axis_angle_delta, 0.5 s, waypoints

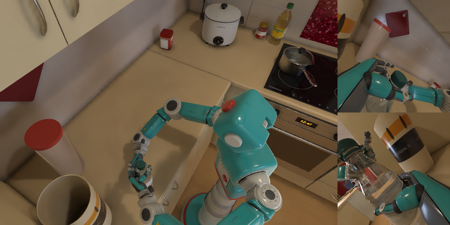R 388 -77 114, -35 93 4, 94 35 -2, 58, tips 9 -5 82, 13 63 83, 2 63 84, -9 64 81, -19 69 67. L 387 -70 211, -43 -90 1, -90 43 0, 40, tips 10 3 82, 10 -65 83, 4 -29 49, -6 -27 44, -14 -25 39. Camera 369 265 933, -15 -59 -79, -97 25 0

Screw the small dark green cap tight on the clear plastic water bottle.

right position: -0.1 -0.1 0.0; rotation: 0.02 0.03 -1.00 15.4; gripper: 4.3; thumb: 0.5 5.3 -1.2; index: 0.0 -2.3 0.0; middle: 0.1 -2.1 -0.3; ring: 0.0 -0.8 0.0; little: 0.0 0.0 0.0
left position: -0.4 -0.2 0.0; rotation: 0.05 -0.01 1.00 18.6; gripper: 4.1; thumb: 0.0 0.1 0.0; index: 0.0 0.0 0.0; middle: 0.0 0.0 0.0; ring: 0.0 0.1 0.0; little: 0.0 0.0 -0.1
